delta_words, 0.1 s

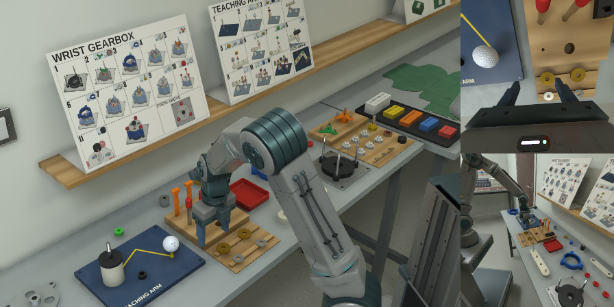R -46 914 1043, -4 100 5, 72 0 69, 73. Base. Camera 989, 0 54 84, 100 0 0

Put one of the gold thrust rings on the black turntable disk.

R right 26 down 23 away 9 tipnear 3 ccw 2 tipright 2
